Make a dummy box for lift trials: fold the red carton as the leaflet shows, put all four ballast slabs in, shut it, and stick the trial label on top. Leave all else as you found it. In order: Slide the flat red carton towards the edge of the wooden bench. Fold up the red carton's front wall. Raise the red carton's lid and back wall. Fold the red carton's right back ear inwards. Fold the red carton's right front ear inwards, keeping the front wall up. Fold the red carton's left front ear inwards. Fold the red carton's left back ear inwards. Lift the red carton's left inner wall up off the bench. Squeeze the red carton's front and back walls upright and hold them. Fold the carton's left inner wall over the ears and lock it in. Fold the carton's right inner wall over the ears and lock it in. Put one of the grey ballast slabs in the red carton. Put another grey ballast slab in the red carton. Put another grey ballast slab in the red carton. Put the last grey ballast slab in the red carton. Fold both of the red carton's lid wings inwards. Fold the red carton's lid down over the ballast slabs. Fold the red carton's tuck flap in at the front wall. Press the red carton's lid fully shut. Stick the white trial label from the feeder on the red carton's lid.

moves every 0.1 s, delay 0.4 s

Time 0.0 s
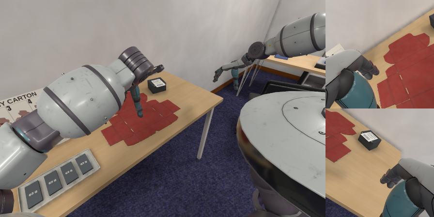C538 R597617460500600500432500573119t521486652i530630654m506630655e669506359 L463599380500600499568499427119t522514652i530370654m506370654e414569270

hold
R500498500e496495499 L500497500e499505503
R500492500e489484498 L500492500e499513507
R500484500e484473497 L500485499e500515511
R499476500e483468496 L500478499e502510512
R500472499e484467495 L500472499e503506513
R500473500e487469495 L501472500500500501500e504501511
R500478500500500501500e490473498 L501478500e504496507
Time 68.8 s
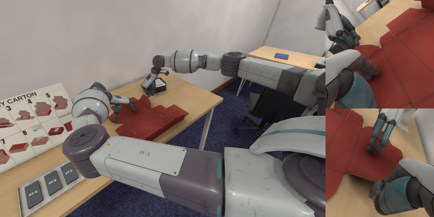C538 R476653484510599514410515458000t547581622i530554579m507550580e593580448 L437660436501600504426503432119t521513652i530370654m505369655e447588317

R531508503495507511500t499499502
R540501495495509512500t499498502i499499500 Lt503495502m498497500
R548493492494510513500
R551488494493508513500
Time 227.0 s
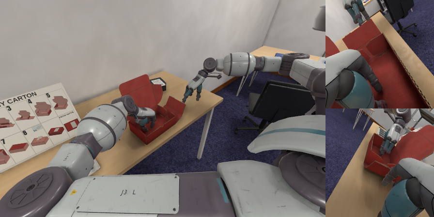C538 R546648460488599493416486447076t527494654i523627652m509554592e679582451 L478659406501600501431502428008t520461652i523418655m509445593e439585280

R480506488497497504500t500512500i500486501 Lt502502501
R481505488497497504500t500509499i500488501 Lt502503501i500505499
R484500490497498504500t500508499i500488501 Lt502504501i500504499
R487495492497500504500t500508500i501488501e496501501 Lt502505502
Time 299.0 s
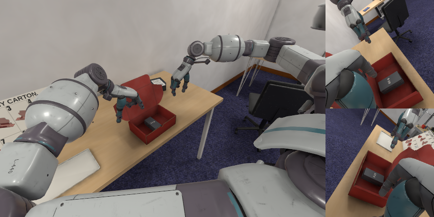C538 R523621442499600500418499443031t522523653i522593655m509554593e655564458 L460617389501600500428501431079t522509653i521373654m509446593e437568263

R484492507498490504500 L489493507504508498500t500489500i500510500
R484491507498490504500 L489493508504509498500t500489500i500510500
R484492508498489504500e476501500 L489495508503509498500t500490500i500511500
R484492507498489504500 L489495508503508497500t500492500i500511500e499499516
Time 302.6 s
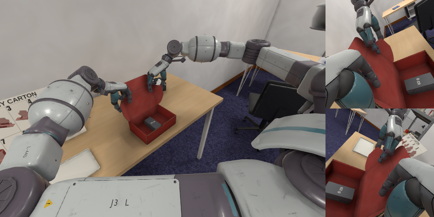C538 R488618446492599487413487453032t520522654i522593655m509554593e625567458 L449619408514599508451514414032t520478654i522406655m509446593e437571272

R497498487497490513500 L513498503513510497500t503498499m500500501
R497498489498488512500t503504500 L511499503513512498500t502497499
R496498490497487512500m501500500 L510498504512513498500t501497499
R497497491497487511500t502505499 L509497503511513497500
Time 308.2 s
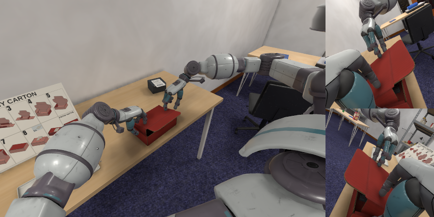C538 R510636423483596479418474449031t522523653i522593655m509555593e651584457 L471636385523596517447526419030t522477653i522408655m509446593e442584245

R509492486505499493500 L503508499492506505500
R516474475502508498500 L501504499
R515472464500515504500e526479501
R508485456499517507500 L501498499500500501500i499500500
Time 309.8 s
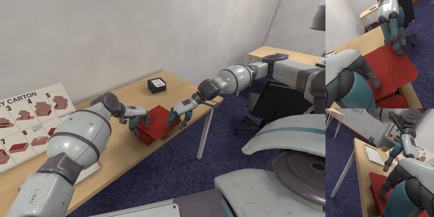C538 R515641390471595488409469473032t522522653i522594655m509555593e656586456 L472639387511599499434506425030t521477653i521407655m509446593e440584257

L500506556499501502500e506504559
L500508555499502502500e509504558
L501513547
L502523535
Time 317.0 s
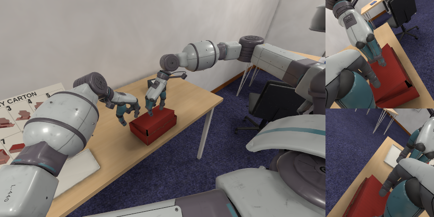C538 R490626404500600500429500430031t521523653i521593655m509554593e614562456 L460621384501600500435501424031t521477653i522407655m509446593e439575255

R504520496e501509500
R503517497e501508500
R502514499e501507500
R501510500i500500499e501503500
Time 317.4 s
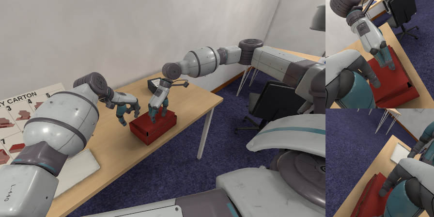C538 R493635402500600500430500429031t521523653i521593655m509554593e615566457 L460621384501600500435501424031t521477653i522407655m509446593e439575255

R500506500
hold
hold
hold
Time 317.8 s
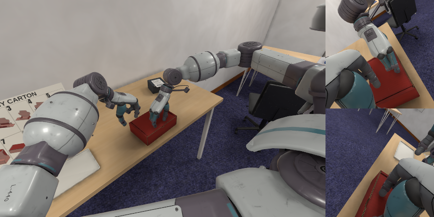C538 R494642400500600500430500429031t521523653i521593655m509554593e616570456 L460621384501600500435501424031t521477653i522407655m509446593e439575255

R501491505499501501500t500503500i500498501
R502477512499504501500t500505500i500497501
R507467527498508503500i500496501e525486505
R513467540497512504500t500505499i500495499e539486507
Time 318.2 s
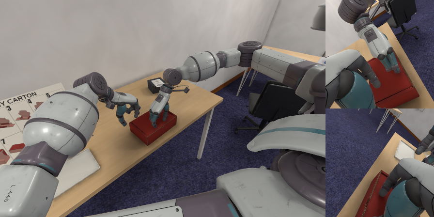C538 R494643400501600501430501429031t521523653i522593654m509554593e615569456 L460621383501600500435501424031t521477653i522407655m509446593e439575255

R516469549497515504500t501515497i502484497m500500497e544489506
R516472550497516504500t500501500i500497500m499500500e542491504
R512478545498517505500t501505499i501493499m500500498e538491502
R508486539499518505500t500492501i499508501m500500502e533492501
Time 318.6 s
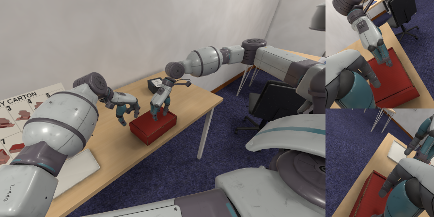C538 R496634407498600499425498434025t521527653i522590655m509554593e620566457 L460621384501600500435501424031t521477653i522407655m509446593e439575255

R504490534500519506500t500495501m500500501e528492500
R503493531500520506500e526493500
R502497527501520506500e521493499
R501499525501519506500e518495499
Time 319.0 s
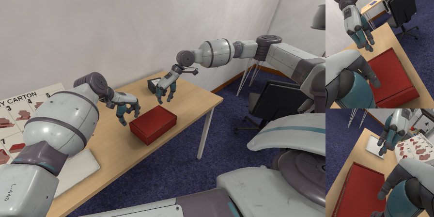C538 R502624426491600497412491453014t522533652i523582654m509554591e638562459 L460621384501600500435501424031t521477653i522407655m509446593e439575255

R499498525501519507500e516496499
R500503524501520506500e513502499 Le500501500
R499500524502520506500
R499498524502520506500
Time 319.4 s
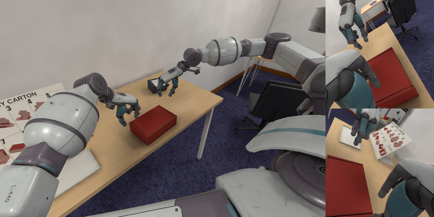C538 R502621437484599500404485476023t521528653i522588654m509554593e648559459 L460621383501600500435501424031t521477653i522407655m509446593e439575255

R500503523501519506500
R499501524501520506500
R499501525502520506500
R499501524502520506500
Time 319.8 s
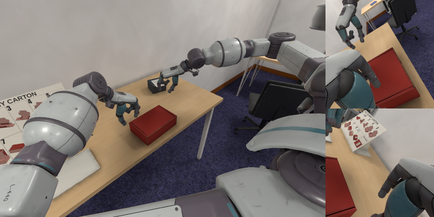C538 R502620448476597507403476503023t521528653i522588654m508554593e654559458 L460620384501600500435501424031t521477653i522407655m509446593e439574255

R499501524502520506500
R499501523502520506500e495516500
R498501523502520506500
R498501524502520506500
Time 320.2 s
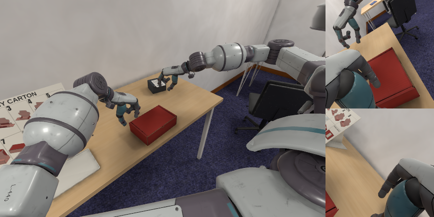C538 R502620460471594516411467532023t521528653i522588654m508554593e656567458 L460621384501600500435501424031t521477653i522407655m509446593e439575255

R498501524502520506500
R498501524502520505500
R498501524502520505500e480513499
R498501524502520505500e479510499
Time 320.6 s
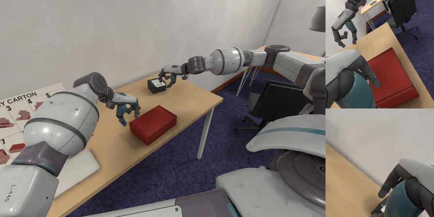C538 R501620468469592524424461551023t522528653i522588654m508554593e654574458 L460621384501600500435501424031t521477653i522407655m509446593e439575255

R497501523501520506500e477510499
R497501523501521506500e475511499
R497501523502521505500e474511498
R498501522502519505500e475508498
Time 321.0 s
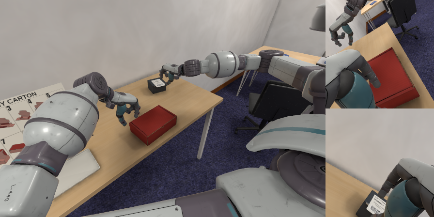C538 R501620480470589535447454571023t522528653i522588654m508554593e649580458 L460621384501600500435501424031t521477653i522407655m509446593e439575255

R499501515501513503500e482506498
hold
hold
hold
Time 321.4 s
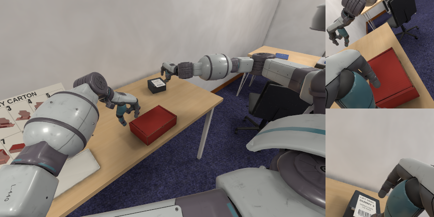C538 R500620490473586544472449582023t522528653i522588654m508554593e640584457 L460621384501600500435501424031t521477653i522407655m509446593e439575255

hold
hold
R499501500
R500501501
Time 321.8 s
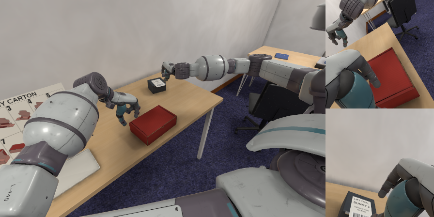C538 R500620493475585547480448583023t522528653i522588654m508554593e636585457 L460621384501600500435501424031t521477653i522407655m509446593e439575255

hold
hold
hold
R499517500507500503500
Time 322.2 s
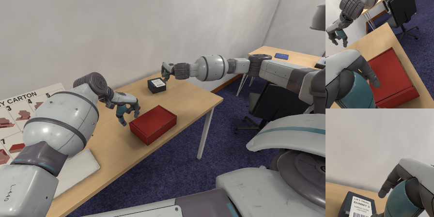C538 R500620493475585547480448583023t522528653i522588654m508554593e635585457 L460621384501600500435501424031t521477653i522407655m509446593e439575255

R498535501514501507500e498527494
R497549500517501509500e496535492
R497545502518501509500e493535490
R496543505517501509500e491533489
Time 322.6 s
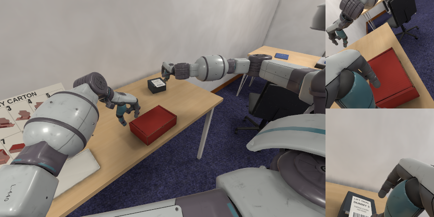C538 R500620493475584547480448583023t522528653i522588654m508554593e636585457 L460621384501600500435501424031t521477653i522407655m509446593e439575255

R495536508516501509500e488529489
R496523506511500506500
R498510502
hold
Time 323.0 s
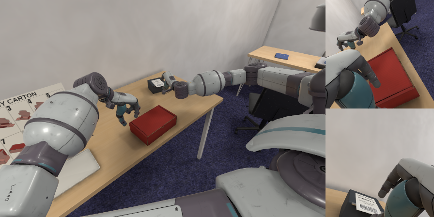C538 R499635494468571563487431571023t522528653i522588654m508554593e634597454 L460621384501600500435501424031t521477653i522407655m509446593e439575255

hold
hold
hold
R498501505t500504500i500498500
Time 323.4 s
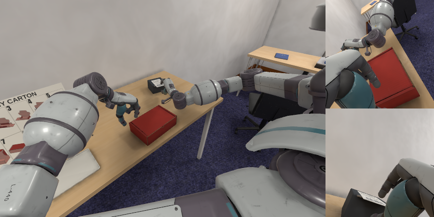C538 R497644497463557573493420559023t522528653i522588654m508554593e631605451 L460621384501600500435501424031t521477653i522407655m509446593e439575255

R496501509t500506500i500497500
R495501511i500497500
R495502510t500505500i500496500
R495502510t499504500
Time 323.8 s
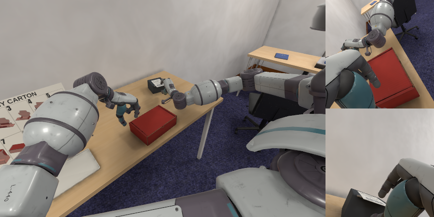C538 R497644497463557573493420559023t522528653i522588654m508554593e631605451 L460621384501600500435501424031t521477653i522407655m509446593e439575255

R496502510i500496500e495497501
R497501506t500504500i501496500
Rt500504500
Rt500504500i500496500
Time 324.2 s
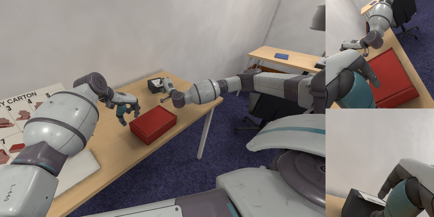C538 R495645501463557573493420560015t522534653i523585654m508554593e629606451 L460621384501600500435501424031t521477653i522407655m509446593e439575255

R500499500t500504500
Rt500504500i500497500
Rt500504500i500496500
Rt500504500
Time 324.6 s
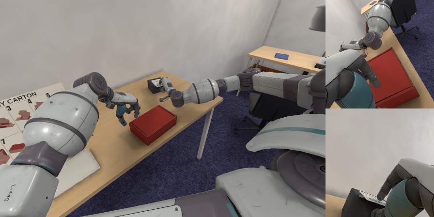C538 R494646503463557573493420559008t521539653i524580654m508554593e628605451 L460621384501600500435501424031t521477653i522407655m509446593e439575255

Rt500504500i500496500
Rt500504500i501496500
Rt500504500i500501500
Rt500504500i500501500
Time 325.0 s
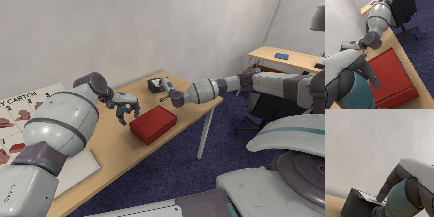C538 R494645503463557573493420559003t521543653i523577655m508554593e628605451 L460621384501600500435501424031t521477653i522407655m509446593e439575255

R500501500t500501500i500498500
Rt500504498i501493498m500500499
Rt501508497i502488497m500499496
R500499500t501512496i502486496
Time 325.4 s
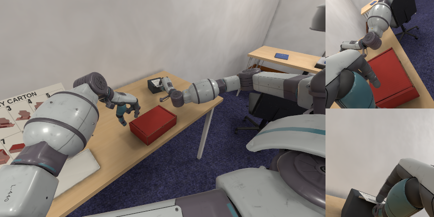C538 R494645503463557573493420559000t522548653i524575655m508554593e628605451 L460621384501600500435501424031t521477653i522407655m509446593e439575255

R500495500t501510496m500500496
R499491501i502487496m500500496
R499486502t500507498i502487496m500500496
R498481502t500506498m500500496
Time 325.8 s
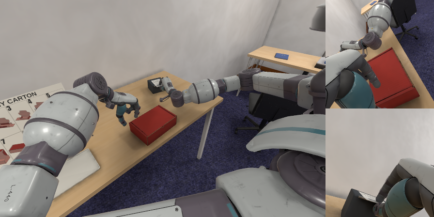C538 R494645503463557573494420559000t522551652i524573655m508554591e628605451 L460621384501600500435501424031t521477653i522407655m509446593e439575255

R498476502m500500496e501487504
R498474503t500508497m500500496e501485505
R500470501m500500496e503485505
R502469498m500501497e505486505
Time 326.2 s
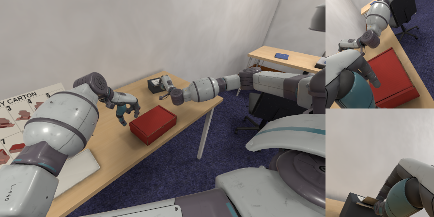C538 R494641504463557573493420559000t522554651i524570654m509554586e628604452 L460621384501600500435501424031t521477653i522407655m509446593e439575255

R503462495e507484505
R504464492e507484505
R503476493m500501499
R502490498
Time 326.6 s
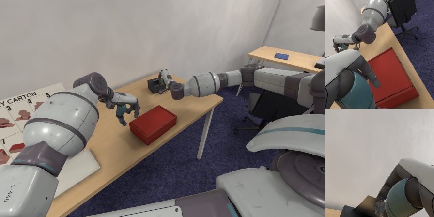C538 R493630504463557573493420560000t522553652i525569654m509554581e629599453 L460621384501600500435501424031t521477653i522407655m509446593e439575255

R500500501
hold
hold
hold
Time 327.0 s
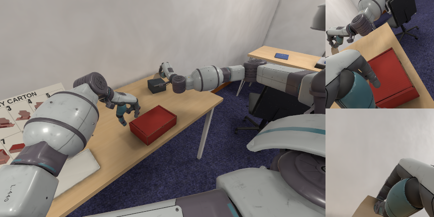C538 R495618502463557573493420560000t522553652i525569654m509555579e632593455 L460621383501600500435501424031t521477653i522407655m509446593e439575255

hold
R501500500
R501500500
hold
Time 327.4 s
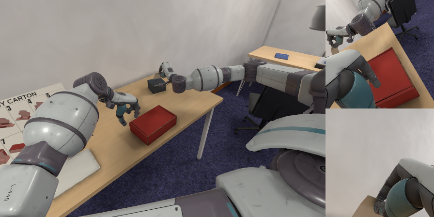C538 R495618502463557573493420560000t522553652i525569654m509556579e632593455 L460621384501600500435501424031t521477653i522407655m509446593e439575255

hold
R499500478500498500500 L500500503t500498500i500502500
R499500456500495500500e502503499 L500500506500501500500t500495500i501505500
R499500442500494500500e501504499 L500501507
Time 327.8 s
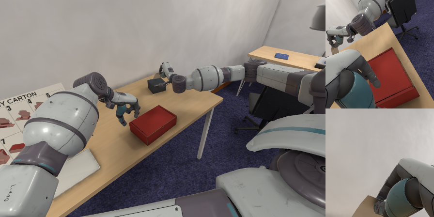C538 R495618502463557573493420559000t522553652i525569654m509556579e632593455 L460621384501600500435501424031t521477653i522407655m509446593e439575255

R499499444500495500500e498504499 L500501506500501500500t500495500i501505500
R498501443500494500500t501507498e495506498 L501501506500501500500t500496500i500505500
R498501444500494500500e494506498 L500500507500502500500t500496500i500505500
R499501444500494499500e492507497 L500501508t500496500
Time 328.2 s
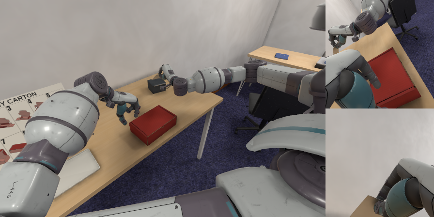C538 R494618494461557572491420559000t522553652i525569654m509556579e633594455 L460621385501600500435501424028t521476653i522409655m509446593e438575256

R498501444500495499500e489507497 L500501508500501500500t500494499i501506499m500500499
R498500444500495500500e486507496 L501500507500501501500t500499500i500501500m499500500
R498501443500494500500e484508496 L500501507t500497499i500503499m500500499
R499501444500494500500e483509495 L500501507500502500500t500501500i500498500m500500501
